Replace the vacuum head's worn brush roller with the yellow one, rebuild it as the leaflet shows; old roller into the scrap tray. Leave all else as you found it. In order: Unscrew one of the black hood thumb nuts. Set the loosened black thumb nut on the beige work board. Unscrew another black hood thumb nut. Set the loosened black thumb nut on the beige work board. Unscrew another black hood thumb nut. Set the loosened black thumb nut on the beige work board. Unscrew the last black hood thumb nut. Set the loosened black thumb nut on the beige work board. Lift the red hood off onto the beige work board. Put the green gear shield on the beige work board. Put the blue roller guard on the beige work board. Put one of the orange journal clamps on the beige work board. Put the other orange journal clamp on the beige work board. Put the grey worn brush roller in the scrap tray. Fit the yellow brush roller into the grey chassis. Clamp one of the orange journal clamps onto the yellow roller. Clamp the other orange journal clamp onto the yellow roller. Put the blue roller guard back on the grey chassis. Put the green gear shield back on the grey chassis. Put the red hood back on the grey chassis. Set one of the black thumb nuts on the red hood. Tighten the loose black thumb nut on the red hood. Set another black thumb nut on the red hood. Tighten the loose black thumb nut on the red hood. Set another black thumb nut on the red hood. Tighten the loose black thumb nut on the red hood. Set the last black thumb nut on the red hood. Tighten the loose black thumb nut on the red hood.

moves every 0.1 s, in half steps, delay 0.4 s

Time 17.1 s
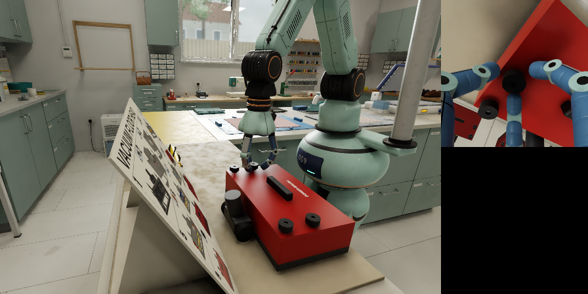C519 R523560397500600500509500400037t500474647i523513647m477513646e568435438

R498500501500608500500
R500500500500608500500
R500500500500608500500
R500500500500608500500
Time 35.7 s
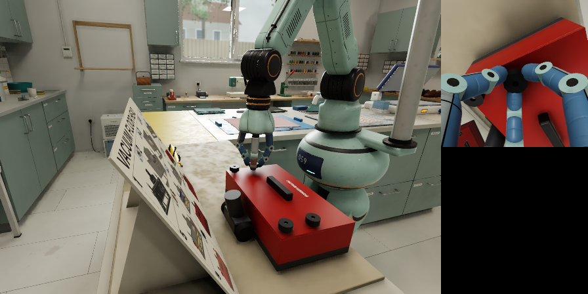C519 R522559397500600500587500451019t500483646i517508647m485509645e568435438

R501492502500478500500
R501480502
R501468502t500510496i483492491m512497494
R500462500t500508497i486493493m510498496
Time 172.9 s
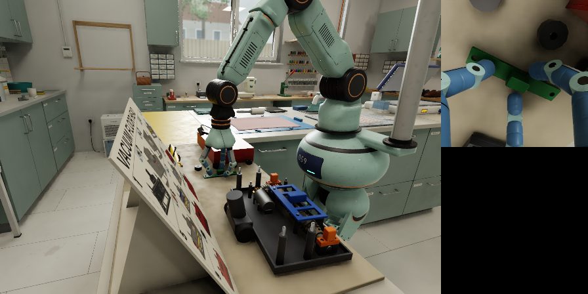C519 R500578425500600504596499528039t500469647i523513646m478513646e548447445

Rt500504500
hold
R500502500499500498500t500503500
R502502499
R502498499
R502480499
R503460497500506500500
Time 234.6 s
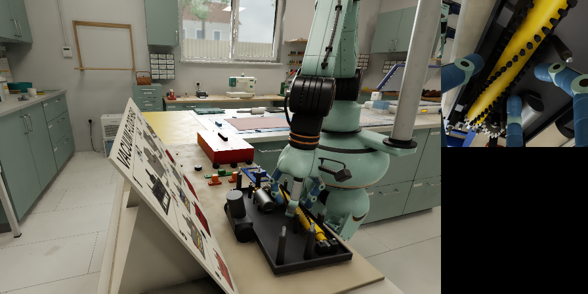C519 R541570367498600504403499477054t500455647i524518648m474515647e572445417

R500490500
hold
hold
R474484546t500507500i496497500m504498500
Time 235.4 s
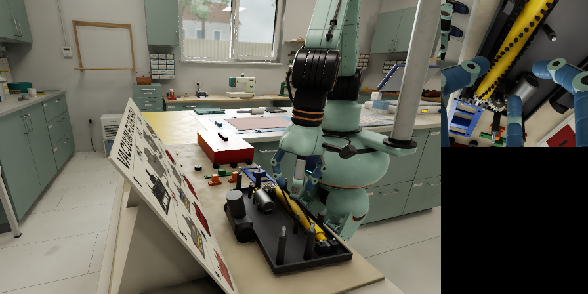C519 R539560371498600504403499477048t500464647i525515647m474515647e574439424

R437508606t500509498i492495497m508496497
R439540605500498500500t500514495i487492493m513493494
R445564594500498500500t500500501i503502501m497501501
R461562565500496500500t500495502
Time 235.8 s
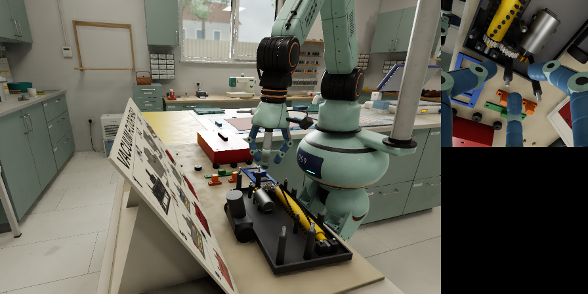C519 R524553397499600501403499475032t500473646i519511646m480511645e572432439

R478544536500496500500
R491524515
R496512506
hold
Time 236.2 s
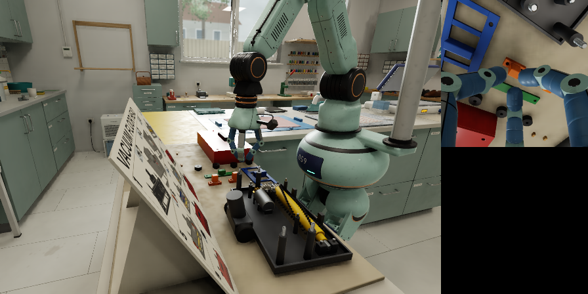C519 R515563414500600500404500473027t500477646i517510645m482510645e563435444

R500502500500500500500
hold
hold
R497514499
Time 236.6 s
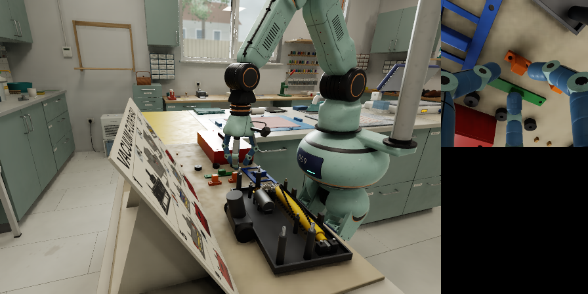C519 R513567416500600500404500472034t500475646i521512647m478512646e561437444

R497530497500502500500
R497536497
R497532499
R500524500
R500516500
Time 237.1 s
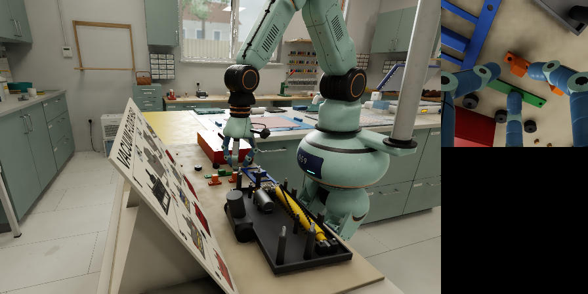C519 R513570416500600500404500473034t500475646i521512647m478512646e559439443

hold
hold
hold
hold
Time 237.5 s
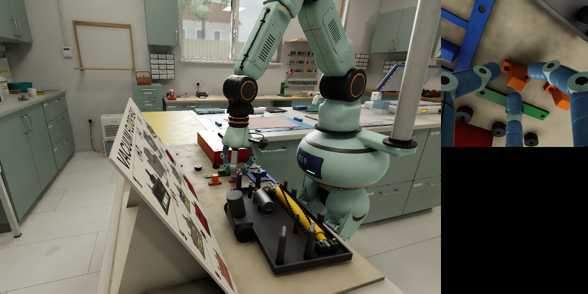C519 R513576415500600500404500473034t500475646i521512647m478512646e556442441

Rt500504500i496498500m504498500
hold
Rt500504500i496498500
Rt500504500i496497500m504498500
Rt500504500i496497500m504498500
Rt500504500i496497500m504498500
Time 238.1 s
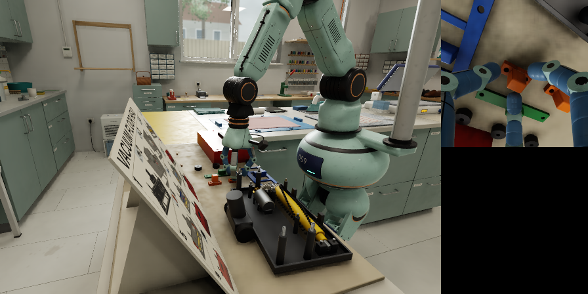C519 R513576415500600500404500473029t500478646i519511647m481511646e555442441

Rt500504500i495498500m504498500
Rt500504500i495498500m504498500
Rt500504500i499500500m499500500
Rt500504500m499500500
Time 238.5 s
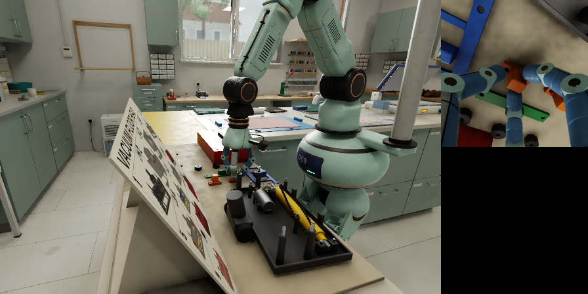C519 R513576415500600500404500473020t500482646i515508647m484509646e555442441

Rt500501499i496498498m503498498
Rt500503498i491495496m510495496
Rt500506496i486492493m514493493
Rt500508496i486493492m514493493
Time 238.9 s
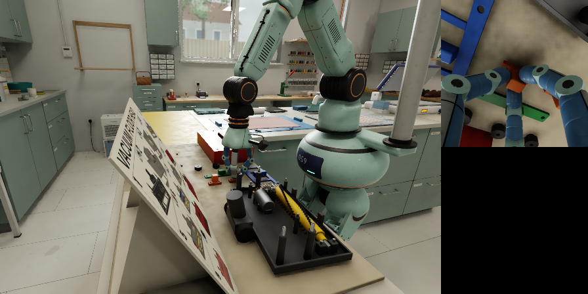C519 R513576415500600500404500473015t500487647i513508647m485508647e556442441

Rm513494493
hold
R500496500i486495493
R500492500m514495493
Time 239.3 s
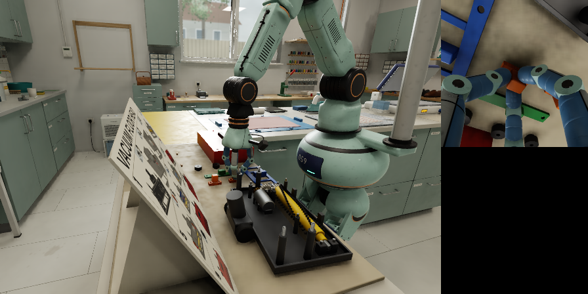C519 R513576415500600500404500473011t500488645i512505647m487506646e555442441

R500480500
R500460500
R503458501
R503480501
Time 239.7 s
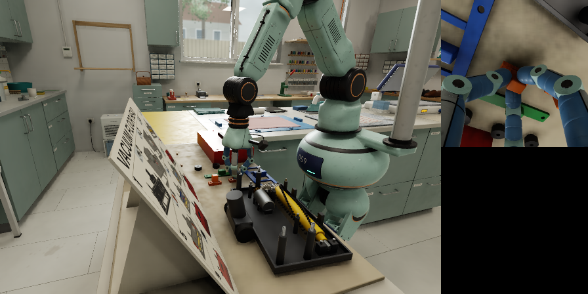C519 R512575415500600500404500473011t500488645i512505646m487506646e556441441

R500496500
hold
hold
R516460467
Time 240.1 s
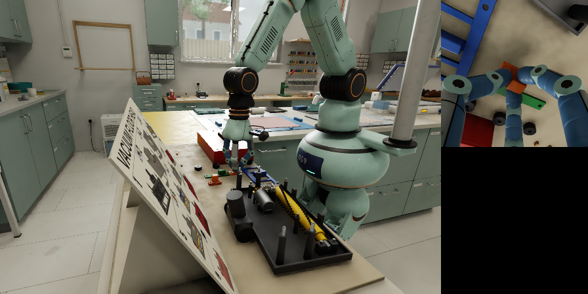C519 R513568416500600500404500473011t500488645i512505647m487506646e560438444

R532420434500502500500
R545408413498502501500
R549418407498502501500
R548430400500502500500
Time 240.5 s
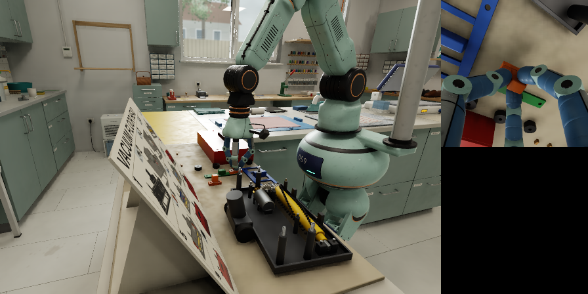C519 R514565413500600500404500473011t500488645i512505647m487506646e562436443

R550438391498504501500
R555456386i485496493m514496494
R560468382
R561486380498502501500
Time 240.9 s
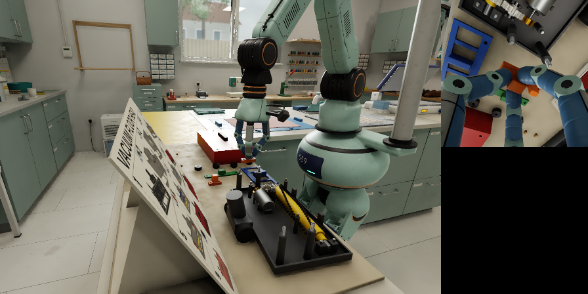C519 R523549396499600499403499475011t500488645i512505647m487506646e574430441

R558502378498504501500
R559522380t500506497i485495492m515495492
R558540387497502499500
R548568405496502500500
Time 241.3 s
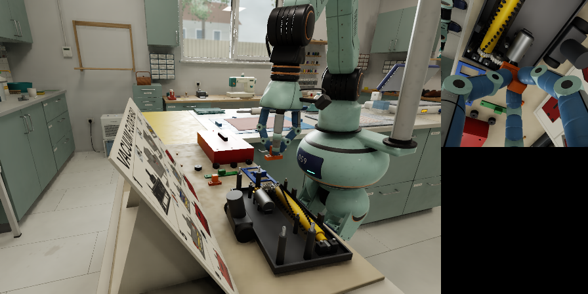C519 R535540372498600499403498476010t500489645i512506647m487507646e579432431

R537586425496502502500
R521574458
R508548488
R499524503
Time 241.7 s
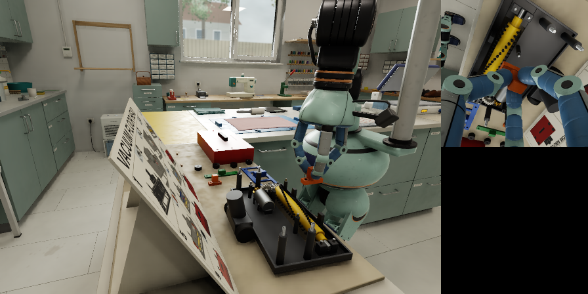C519 R548548344497600499402497479010t500489645i512506647m487507646e580443415

R498512505
R498506501
R500504500
hold
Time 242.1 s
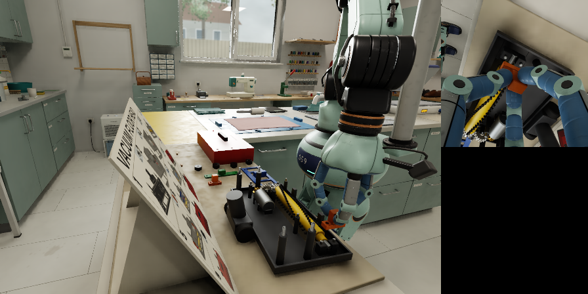C519 R551559339497600498402497479010t500489645i512506647m487507646e580449408

Rt500505498i485496492m515496493
R500502500
R501512502499500503500
R503522503498500505500
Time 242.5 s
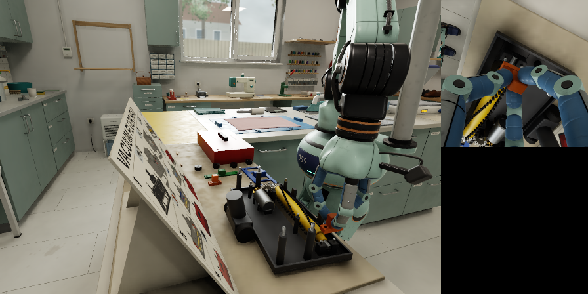C519 R551560339497600498402496479010t500489645i512506647m487507646e579449408

R503524503
R501518502
R500516500
R500516500
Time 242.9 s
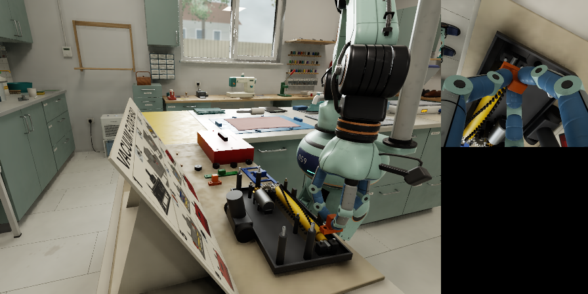C519 R551562339496600497402495479010t500489645i512506647m487507646e580450408

R500514500
R501512502t500504498
R501508502i484496492
hold
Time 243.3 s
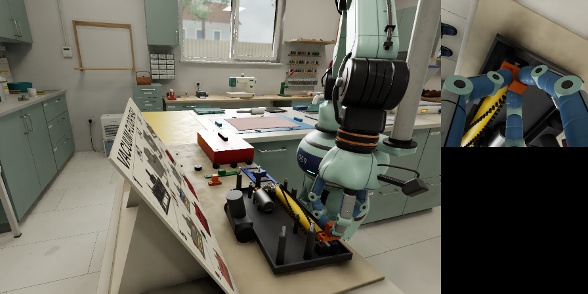C519 R551566340495600497402494479010t500489645i512506647m487507646e579451406

hold
Rt500502499i492498497m508498497
Rt500499500i500499500m500499500
Rt500498500i502501500m498501500
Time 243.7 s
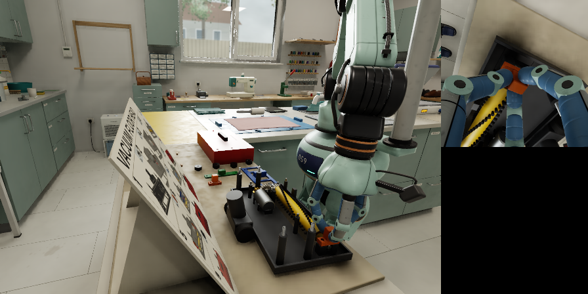C519 R551568340494600496402494479010t500489645i512506647m487508646e579452406

Rt500495500i503502499m496502499
R500500500t500489501i509506499m491505500
Rt500489501i509506499
Ri506504500m495503500
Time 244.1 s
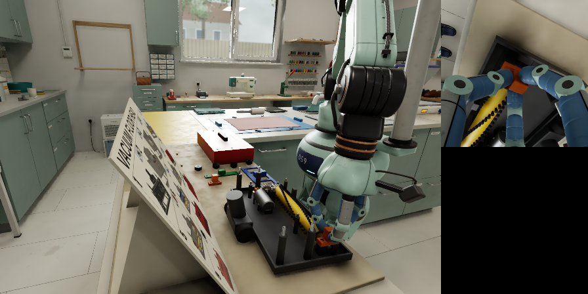C519 R551568340494600497402494479012t500489645i513507647m486508647e579452406

Rm499501500
Rt500498500
hold
R500486500
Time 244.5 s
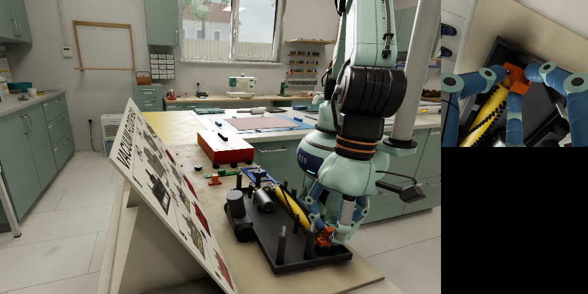C519 R552568340495600497402494479032t500478646i521512646m479512647e579452406

R502464499
R490440513500498500500
R469424540
R450424566502498499500
R438434584503496497500
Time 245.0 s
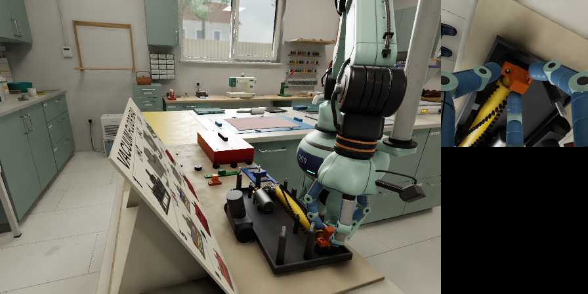C519 R552564340495600497402494479035t500475646i522513646m478513647e580450407

R431456591
R424474596502496499500
R423492599504496498500
R425504598
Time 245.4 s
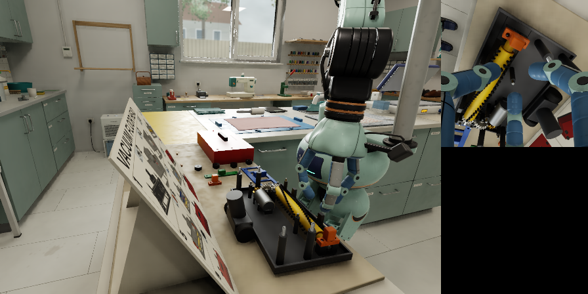C519 R544550350495600497403494478035t500475646i522513646m478513647e578440420

R424516595504498498500
R420526596502496499500
R423536593502496499500
R431544591504496498500
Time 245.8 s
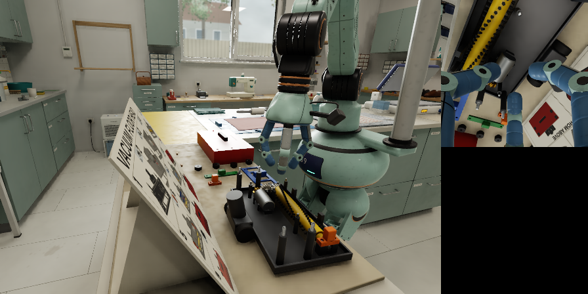C519 R526546373497600498403497475035t500475646i522513646m478513647e573435431

R433554591
R434562588502498499500
R446556572502496499500
R463542549
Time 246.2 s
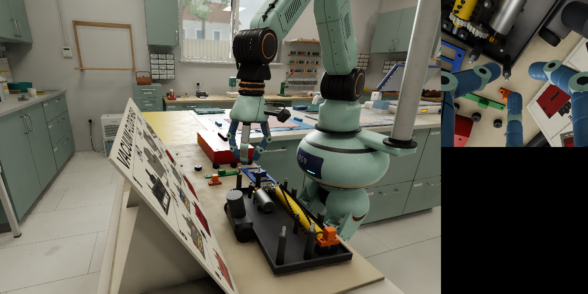C519 R512552391499600498404498473035t500475646i522513646m478513647e564437438

R479526527503498501500
R490514513
R495504504500500500500
hold
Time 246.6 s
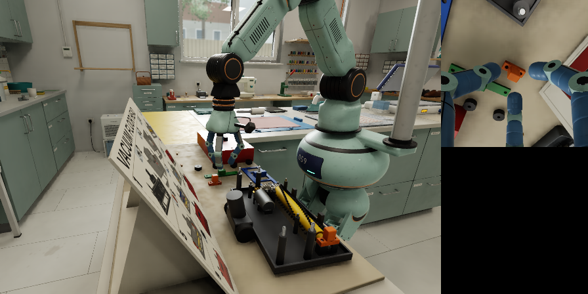C519 R499564408500600499405500470035t500475646i522513646m478513647e554443441

R500500500
hold
hold
R502514499
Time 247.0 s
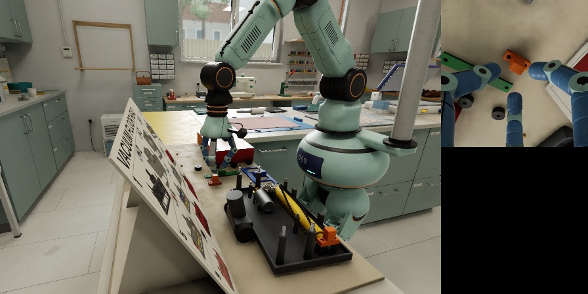C519 R497567411500600500405500470035t500475646i522513646m478513647e552444441

R504530498
R502536499
R500532500
R500524500
R502516499
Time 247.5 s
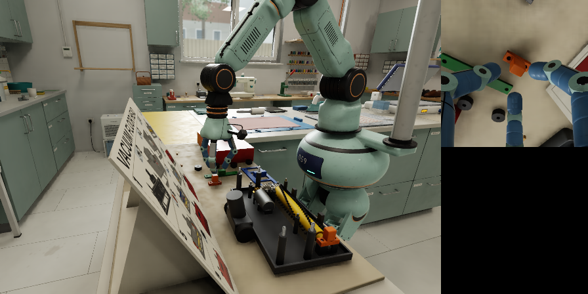C519 R497571411500600500405500470035t500475646i522513646m478513647e551446441

R502508499
hold
hold
hold
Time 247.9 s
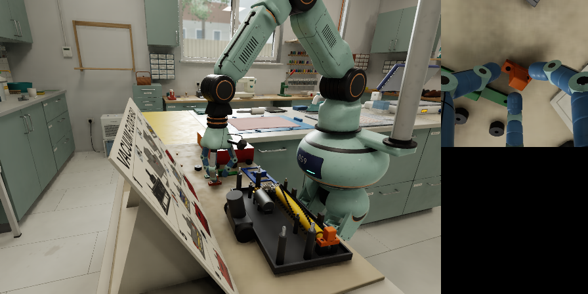C519 R497575411500600500405500470035t500475646i522513646m478513647e549449439

Rt500504500i496498500m504497500
hold
Rt500504500i496498500m504497500
Rt500504500i496497500m504497500
Rt500504500i496497500m504498500
Rt500504500i496497500m505498500
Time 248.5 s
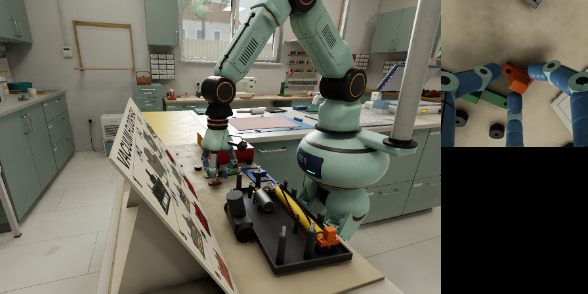C519 R497575411500600500405500470029t500478646i520512646m481511647e549449439

Rt500504501i496498500m505498500
Rt500504501i496498500m505497500
Rt500504500i499500500m501500500
Rt500506499m500500499
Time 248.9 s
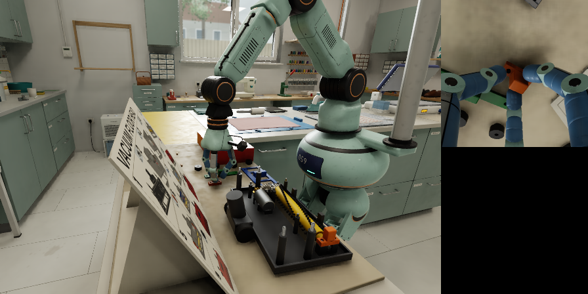C519 R497575411500600500405500470019t500483646i515509647m485508647e549449439

Rt500506500
Ri500500499
Rt500501499i495497498m505497498
Rt500503497i490494495m510495495
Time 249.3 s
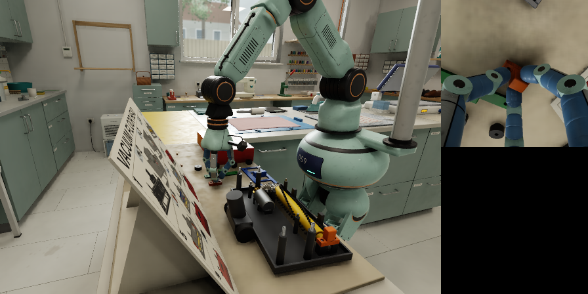C519 R497575411500600500405500470013t500489646i515508647m486507647e549449439

Rt500506495i486492493m514493493
Rt500508495i487494493
Rt500507496
hold
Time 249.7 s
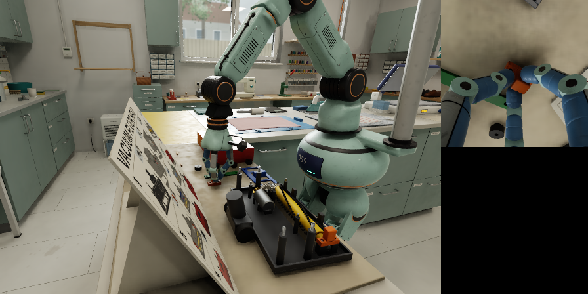C519 R497575411500600500405500470009t500491646i513506646m488506646e549449439

R500498500i487496494
R500494500m513495494
R500480500
R501458502
R503458501
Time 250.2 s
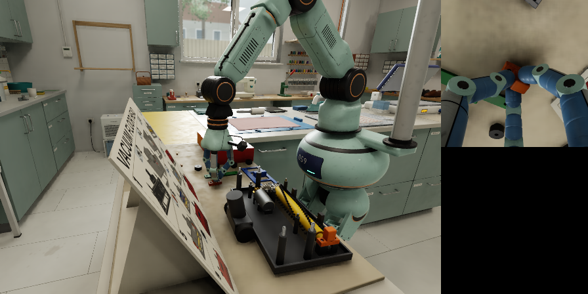C519 R497575411500600500405500470008t500492645i513506646m488506646e549449439

R503478501
R500496500
hold
hold
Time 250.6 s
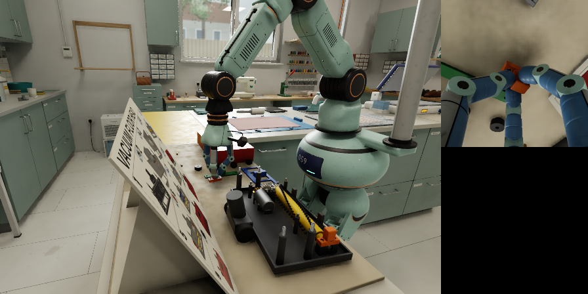C519 R498568411500600500405500470008t500492645i513506646m488506646e552445441

R546472486501502502500m514496493
R590442471499506503500
R606426467497506503500
R604422468499504503500
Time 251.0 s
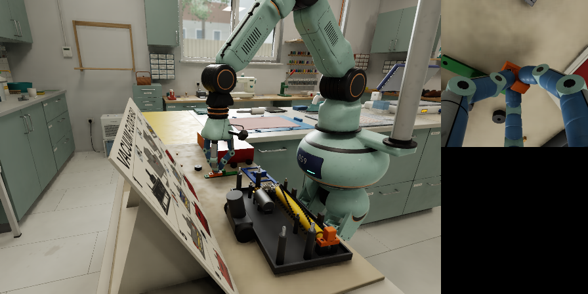C519 R498568411500600500405500470008t500492645i513506646m488506646e552445441

R604426468499504503500
R606446467498506501500t500506497i486496493
R592506471498506501500
R575560476498506501500
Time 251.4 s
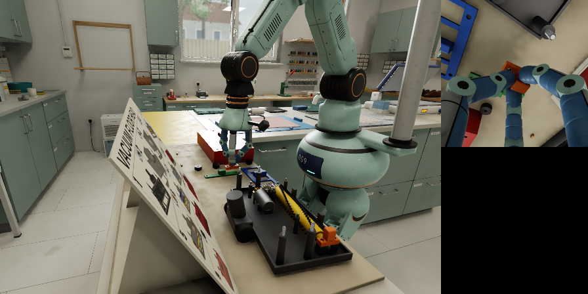C519 R518554404497600499404497473008t500492645i513506646m488506646e570431444

R539568485
R513544494
R502524499
R500512500
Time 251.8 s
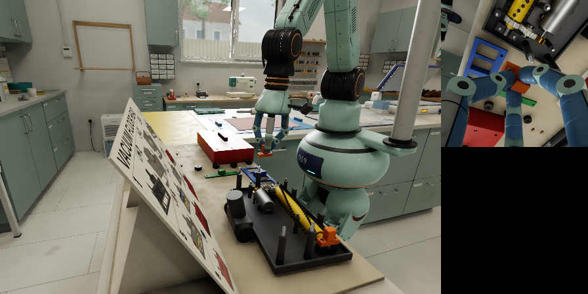C519 R537554398495600498403494477008t500492645i513506646m488506646e580427443

hold
R500502500
hold
R500500500
